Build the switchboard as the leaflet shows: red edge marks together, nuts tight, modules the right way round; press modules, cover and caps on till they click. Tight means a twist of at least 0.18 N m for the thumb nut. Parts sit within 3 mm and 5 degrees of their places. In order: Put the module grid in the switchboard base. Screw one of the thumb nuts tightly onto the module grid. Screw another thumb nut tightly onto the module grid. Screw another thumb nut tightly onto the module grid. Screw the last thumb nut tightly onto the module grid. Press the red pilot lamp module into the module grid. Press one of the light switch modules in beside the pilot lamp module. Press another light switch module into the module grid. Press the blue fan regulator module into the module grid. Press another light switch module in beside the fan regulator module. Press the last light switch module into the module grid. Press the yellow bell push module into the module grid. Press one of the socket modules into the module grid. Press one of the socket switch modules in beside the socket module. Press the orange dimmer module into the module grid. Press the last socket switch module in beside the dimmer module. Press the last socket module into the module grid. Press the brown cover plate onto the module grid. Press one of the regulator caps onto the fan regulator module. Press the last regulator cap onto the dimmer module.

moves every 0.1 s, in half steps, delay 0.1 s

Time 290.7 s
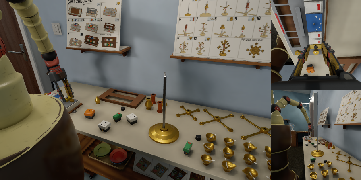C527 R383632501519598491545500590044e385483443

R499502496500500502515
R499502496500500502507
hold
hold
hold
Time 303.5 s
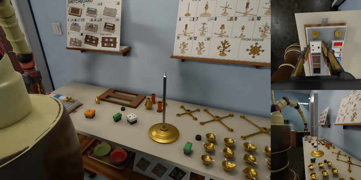C527 R339633499500600500544500590044e366482438

hold
R503510496
R503504496500500498514
R503504496500500498507
hold
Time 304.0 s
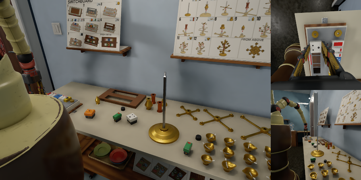C527 R339633499500600499544501590044e366482438

R503504496502500500500
hold
hold
hold
R501488496
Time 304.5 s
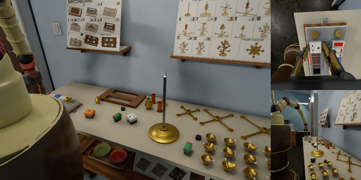C527 R339634499500600500544500590051e366482438

R500482498
R500472498
R505462497
R514456493
R529458490500502500506
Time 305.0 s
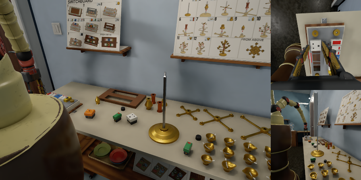C527 R339628499500600500544500590051e367478437

R553470478498504500500
R573480472500504500500
R594490462500506500500
R605494458500506500500
R609498457498508500500
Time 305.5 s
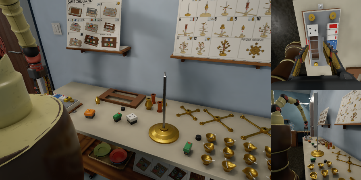C527 R357623493500600500548500588057e376469433

R607498459498508500500
R607500457500506498500
R609498457500506498500
R611498458498506498500
R610494462498508500500
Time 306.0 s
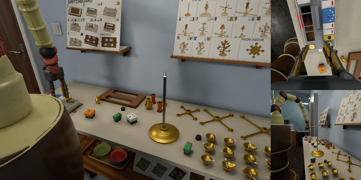C527 R384623483499600500553500585057e392463431

R610496462500506500500
R612498460500506498500
R613496458500506498500
R613496458498508498500
R611498458498508498500
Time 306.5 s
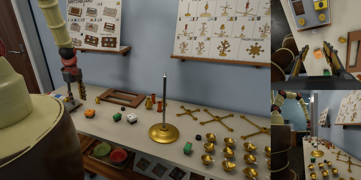C527 R416623472499600500558501581057e413459427

R609500459500506498500
R607500459500506498500
R609498459500508498500
R611498460498508498500
R611498460498506498500
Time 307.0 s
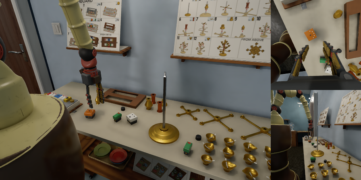C527 R441623463499600500563500578057e427458423

R604500462498506498500
R593502466500506498500
R573508472500504498500
R553512478
R529512488498502498500
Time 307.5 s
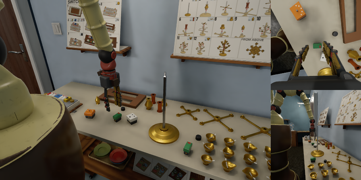C527 R465625455499600500566500575057e443459418

R513508495
hold
hold
R498498500
hold
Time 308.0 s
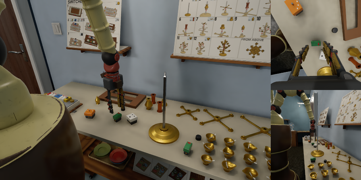C527 R468627454500600500567500574057e446461418

hold
hold
R498496500
hold
R498498500
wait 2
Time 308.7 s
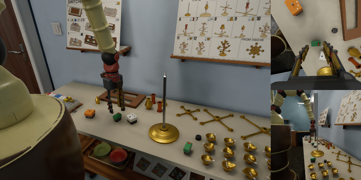C527 R467627455500600500567500574057e446462418

R498496498
R498500498
R499506496
R501518496
R500528498
R500534498500498500500
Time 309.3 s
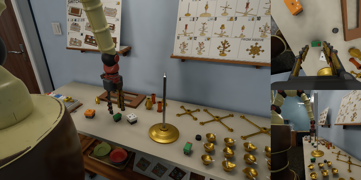C527 R467629455500600500567500574057e447463419

R500534498
R500524498
R498512498
R500502498
hold
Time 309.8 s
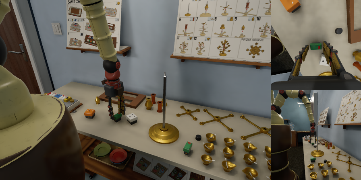C527 R468637454500600499566501575057e449470422

hold
R498498500502500500478
hold
R498496498500500500500
hold
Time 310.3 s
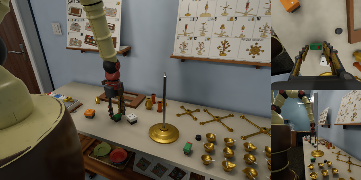C527 R468637455500600500566500575057e449470422

hold
hold
hold
hold
R500496498
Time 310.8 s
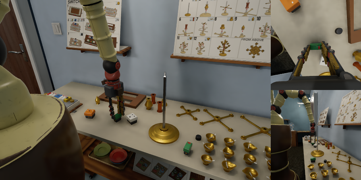C527 R468637454500600500566500575044e449470422

R500488498
R500478498
R500462498
R500452498
R500454500
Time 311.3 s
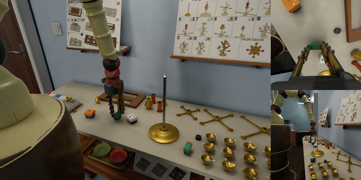C527 R468632454500600500566500575044e447464419

R498470498
R498486500
R500494500
hold
hold
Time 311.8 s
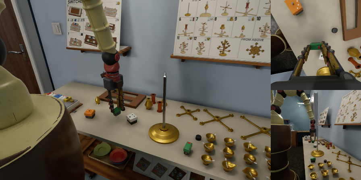C527 R468627455500600500566500575044e447462418

hold
hold
R498488498
R496476499
R489460502
R479452504500498500500
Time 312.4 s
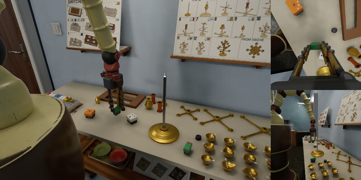C527 R468625455500600500566500575044e446460417

R456456513
R432466525500496500500
R406480531500494500500
R390492536500492502500
R382498537500492502500
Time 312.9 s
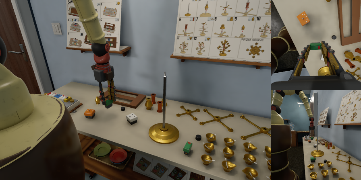C527 R454616459501600500564499577044e435453416

R380496538500492502500
R382494539502494502500
R384496537502494502500
R386498536502492502500
R388500536502492502500
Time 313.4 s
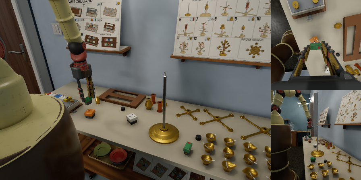C527 R421616470501600500559500581044e413453423

R388500538501494504500
R388500538499494504500
R385498542500492502500
R385498543502492502500
R383496543502492502500
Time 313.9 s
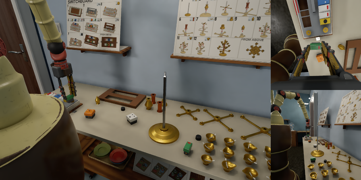C527 R394617479501600499554500584044e399456427

R383494543502492502500
R385494542502492502500
R390496538502494502500
R397500536502494502500
R406506531502494502500
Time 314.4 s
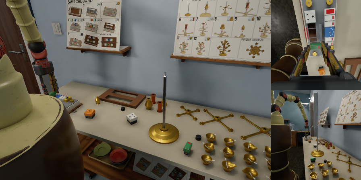C527 R361616490501600500548500588044e379463431

R426512521
R450516512500496502500
R476514505
R492512500
R500504498502500502500
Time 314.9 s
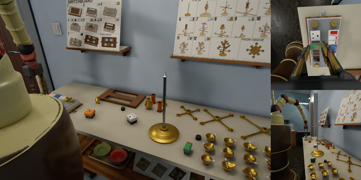C527 R347620495501600499544500590044e372469433

hold
hold
hold
hold
hold
R503496496
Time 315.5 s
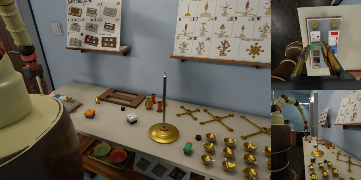C527 R347621495500600500544500590044e372470433

hold
R503496496
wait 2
R503500496
R503504496
R503512496
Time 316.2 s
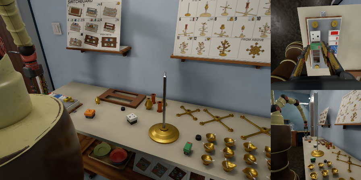C527 R347621495500600500544500590044e372470433

R502518498
R503526496
R502530498
R502530498
R500526498
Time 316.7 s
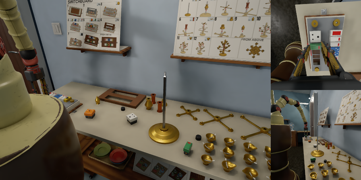C527 R347629495500600499544501590044e371476436

R500522498
R503518496
R503514496
R502514498
hold
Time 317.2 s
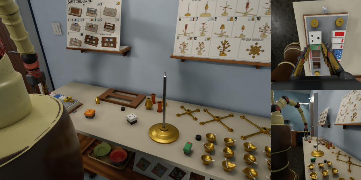C527 R347633495500600500544500590044e371478437

hold
R502508498
R502504498500500500515
R502502498500500500507
hold
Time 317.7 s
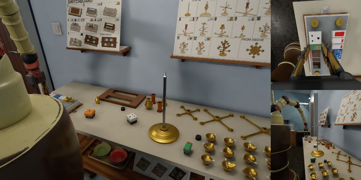C527 R347633495500600499544501590044e371479437

hold
hold
hold
R503494496
R503486496
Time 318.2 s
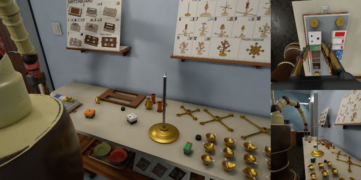C527 R347634495500600499544501590050e371479438

R503478496
R502466498
R505458497
R518454492
R536456483500498500506
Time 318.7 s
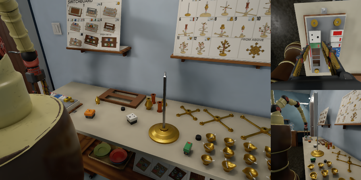C527 R348628495500600500544501590051e372474436

R565470473500494500500
R589484463500492500500
R607494455500492500500
R611496456500492498500
R613498456498492498500
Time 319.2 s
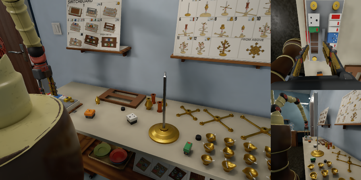C527 R368622487499600500539500592057e386463431

R615498458498492498500
R615498458500492500500
R615498457500490500500
R616500455500490498500
R614500454500492498500
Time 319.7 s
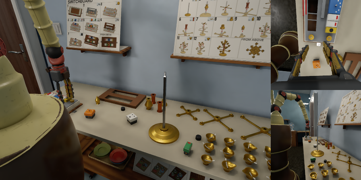C527 R395622478499600500533500595057e400460429

R609502455498492498500
R603504458498492498500
R585510466498494498500
R562514476500496498500
R536514485
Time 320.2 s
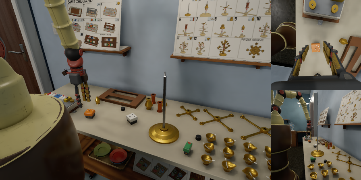C527 R422624468499600500526500597057e417458426

R516512493500498498500
hold
hold
hold
hold
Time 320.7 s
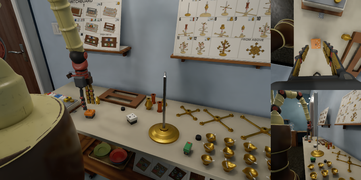C527 R426627467500600500525500597057e420460427

R503504496
R503514495
R503526495
R503532496
R503534496
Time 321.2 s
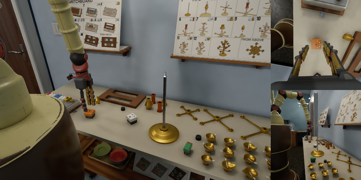C527 R427630466500600500525500597057e420463428

R501530496
R500518498
R500508498
R502500498
hold
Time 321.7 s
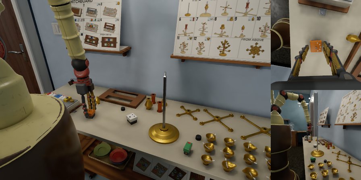C527 R427637466500600500525500597057e421469432

R501498496500500500478
hold
R500496498
hold
hold
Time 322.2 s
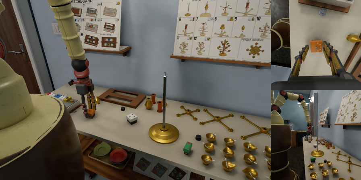C527 R427637466500600500525500597056e421469432

hold
hold
hold
hold
R500488498
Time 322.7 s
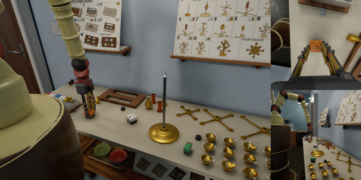C527 R427637466500600500525500597044e421469432

R500478498
R500462498
R501452496
R500456498
R502468498
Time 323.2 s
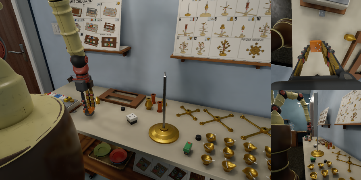C527 R427629466500600500525500597044e420462427

R502484500
R502492500
hold
hold
R501486496
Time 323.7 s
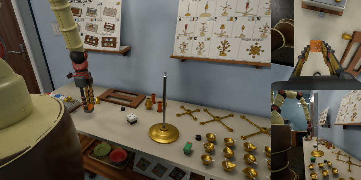C527 R427627466500600500525500597044e420460427

R500476498
R494462501
R483456505500502500500
R460454516500504500500
R436464523500506500500
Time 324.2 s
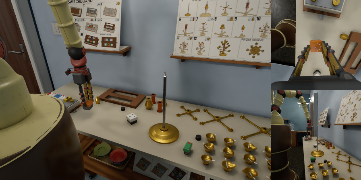C527 R425621467500600500525500597044e418456424

R412478533500508500500
R397492536500508502500
R390498536500510502500
R388496536500510502500
R386494538502510502500
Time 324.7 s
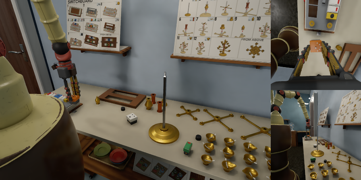C527 R402616475501600499532500595044e404454425

R384496537502510502500
R384498537502510502500
R386500540502510502500
R394502537502510502500
R406506531502508502500
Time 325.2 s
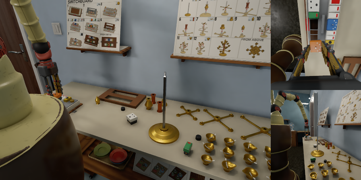C527 R372616484501600500540500592044e386459428

R428510524501506504500
R450514514
R476512507502502502500
R492510500
R500504500
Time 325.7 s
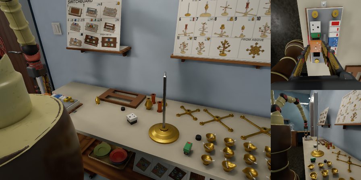C527 R355620490500600500544500590044e377465431

hold
hold
hold
R500500498
R502504498
R502514498
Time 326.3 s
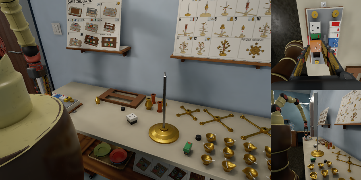C527 R355621490500600500544500590044e376467432

R502520498
R502528498
R502528498
R503530496
R500526498
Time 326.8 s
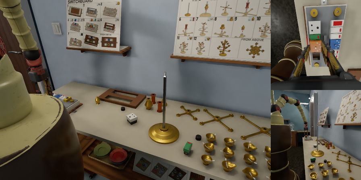C527 R355628491500600500544500590044e376471435

R500522498
R502520498
R502512498
R502514498
R502516498
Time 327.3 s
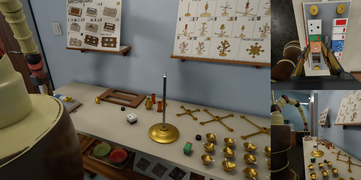C527 R355632491500600500544500590044e375475436

hold
hold
R502510498
R502504498500500500514
R502504498500500500507
